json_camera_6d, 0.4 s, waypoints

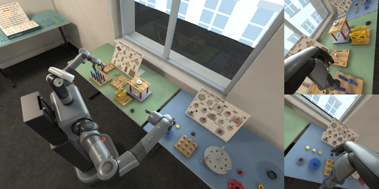R 150 205 1003, -3 63 78, 85 -39 35, 96, tips 17 -13 122, 29 106 123, 6 107 125, -18 107 121. L -435 -253 1472, -3 63 77, -99 7 -9, 50, tips 17 -12 124, 27 -79 125, 6 -79 125, -13 -40 66. Base. Camera 1207, 3 -63 -78
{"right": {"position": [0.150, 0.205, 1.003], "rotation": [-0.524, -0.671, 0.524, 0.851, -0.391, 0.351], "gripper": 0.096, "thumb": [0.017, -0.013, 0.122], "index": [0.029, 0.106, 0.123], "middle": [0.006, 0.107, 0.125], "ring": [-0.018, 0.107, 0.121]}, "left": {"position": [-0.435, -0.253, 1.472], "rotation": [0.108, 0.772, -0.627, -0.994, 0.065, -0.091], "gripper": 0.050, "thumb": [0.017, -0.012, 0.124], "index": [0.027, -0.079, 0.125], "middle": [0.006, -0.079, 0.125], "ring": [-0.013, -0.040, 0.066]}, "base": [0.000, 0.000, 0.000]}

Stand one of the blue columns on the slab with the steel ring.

{"right": {"position": [0.149, 0.205, 1.002], "rotation": [-0.524, -0.671, 0.524, 0.851, -0.391, 0.351], "gripper": 0.096, "thumb": [0.017, -0.013, 0.122], "index": [0.029, 0.106, 0.124], "middle": [0.006, 0.107, 0.125], "ring": [-0.018, 0.107, 0.121]}, "left": {"position": [-0.493, -0.298, 1.536], "rotation": [0.233, 0.760, -0.607, -0.972, 0.165, -0.167], "gripper": 0.039, "thumb": [0.017, -0.020, 0.123], "index": [0.026, -0.071, 0.124], "middle": [0.006, -0.071, 0.124], "ring": [-0.013, -0.041, 0.066]}, "base": [0.000, 0.000, 0.000]}
